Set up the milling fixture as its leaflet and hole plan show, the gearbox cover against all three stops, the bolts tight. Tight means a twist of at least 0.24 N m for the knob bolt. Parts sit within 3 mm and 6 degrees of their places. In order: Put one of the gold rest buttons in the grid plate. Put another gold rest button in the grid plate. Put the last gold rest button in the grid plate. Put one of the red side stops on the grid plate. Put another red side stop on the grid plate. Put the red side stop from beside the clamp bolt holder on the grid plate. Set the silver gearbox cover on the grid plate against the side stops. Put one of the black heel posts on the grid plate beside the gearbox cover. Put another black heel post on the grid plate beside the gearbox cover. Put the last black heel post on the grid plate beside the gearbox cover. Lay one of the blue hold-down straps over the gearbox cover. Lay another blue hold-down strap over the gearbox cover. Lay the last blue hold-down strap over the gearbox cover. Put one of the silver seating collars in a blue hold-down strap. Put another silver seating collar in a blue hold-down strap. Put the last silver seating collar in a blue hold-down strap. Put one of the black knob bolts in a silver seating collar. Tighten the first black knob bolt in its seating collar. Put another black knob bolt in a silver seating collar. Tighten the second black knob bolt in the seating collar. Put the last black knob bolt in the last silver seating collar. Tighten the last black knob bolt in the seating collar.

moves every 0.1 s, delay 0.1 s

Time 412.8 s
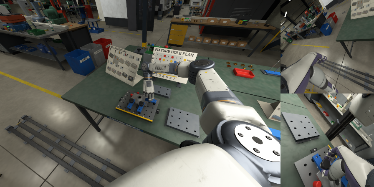C546 R517633368500600500510500401031t515524625i523571626m507569626r490540566l478539559e569561344 L356568254500600500548500412096t515512623i521394624m504394625r487393622l472396602e377571169 E472547

Rt501509498i500495499m499496498r500500499
Rt502520494i499490497m499490496r500500497l500500498
R500500500500507500500t502524492i499489496m499489495l501500497
R500500500500527500500t502518495i499492498m500492497r500500497
R500500500501548500500t502518495i499491498m500492497r500500497l501501497
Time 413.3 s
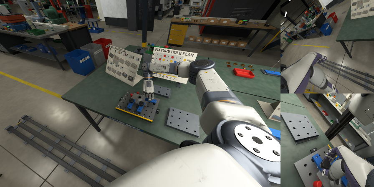C546 R518633368501600500498500400027t515526624i524569625m506567625r490540563l479539557e571561343 L356568254500600500548500412096t515512623i521394624m504394625r487393622l472396602e377571169 E472547

R500499499501560501500t502520494i498490498m500491497r500500497e546499483
R500499499500561501500t502521493r500500497l500500498
R500499499500562501500t503524492i498489497m499489496r500500497l500500498
R500500499500561500500t504527491i498488497m499488496l500500498e548493472
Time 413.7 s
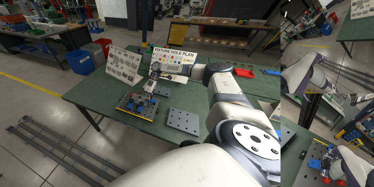C546 R517633368501600500435501424028t514525624i524568625m506567625r490540560l479540555e584561338 L356568254500600500548500412096t515512623i521394624m504394625r487393622l472396602e376571169 E472547

R500499499500561501500t504529490i498487496m499488495r500501498l500501498
R499499499500559501500m500488495r500501498l500501498
R499499499501551501500
R499499499501542500500t504528491r499501499
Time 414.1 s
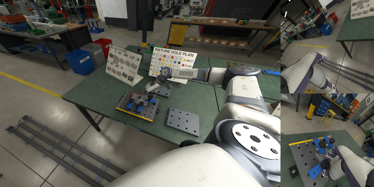C546 R518633369501600499400501493027t514525624i523568625m506567625r490541557l478541552e601559329 L356568254500600500548500412096t515512623i521394624m504394625r487393622l472396602e376571169 E472547

R498499499501536500500e512491490
R498500499500535500500t504526491i499489497m500489496r499502499l500501499
R498499498501534500500t504525492i499490497m500490496
R498499498501534500500t505524493m500491497
